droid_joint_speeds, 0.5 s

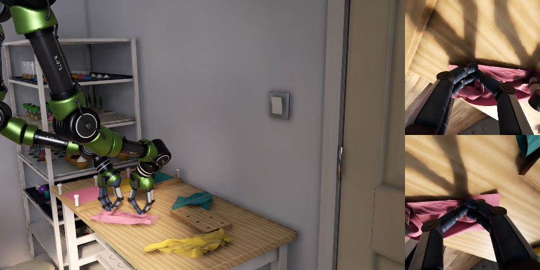R joints -13 10 60 37 -88 61, 442 -70 806, 0 0 -100, 57 -82 0, 0, tips 0 -17 144, 12 -4 145, -12 -5 144. L joints -26 -12 84 -151 40 -47, 368 45 804, 0 0 -100, 57 -82 0, 0, tips 0 7 145, 12 1 146, -12 -4 147. Torso joints 802. Base. Camera -204 -1303 1383, 59 78 -21, 80 -60 -3

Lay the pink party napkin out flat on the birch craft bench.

[0.00, 0.00, 0.00, 0.00, 0.00, 0.00, 1.00, 0.000, -0.008, 0.004, 0.000, 0.023, 0.006, 0.000, 0.024, 0.005, 0.00, 0.00, 0.00, 0.00, 0.00, -0.01, 1.00, 0.000, 0.018, 0.006, 0.000, -0.024, 0.006, 0.000, -0.020, 0.005, 0.000, 0.000, 0.000, 0.000]
